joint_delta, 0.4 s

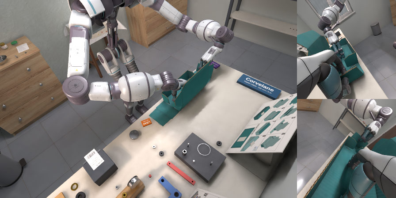R joints 82 46 -86 106 83 -44 -37, 618 -50 21, 14 1 -99, 3 100 2, 108, tips 17 -6 153, 28 121 155, 6 123 155. L joints 45 38 -22 98 86 -88 -63, 622 213 53, 0 -12 -99, 3 99 -12, 0, tips 25 -49 132, 28 -68 134, 9 -56 79. Torso joints 512. Base. Camera 1032 -675 907, -49 41 -77, 73 67 -10

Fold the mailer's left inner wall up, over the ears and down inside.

R494495493489492502497502t504500500i503503500m500500500 L569491433549415453603500t501493497i501507496m500500500 T499 B500500500
